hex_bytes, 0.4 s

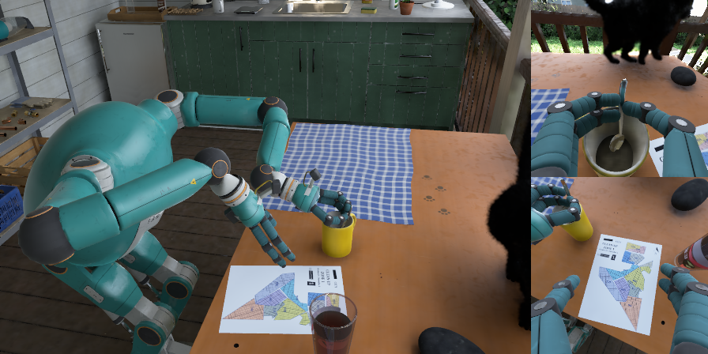R 1 614 788, 52 85 12, 20 1 -98, 112, tips 0 -65 145, 12 64 146, -12 64 146. L 181 669 943, 89 31 -32, -33 -1 -94, 1, tips 0 12 131, 12 -7 130, -12 -6 130. Camera 783, -2 50 86, 100 4 0

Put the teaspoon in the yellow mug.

8008008008008008001BD8008008008008008008008008007F3803804800800800E0480087980180077E80180076B801
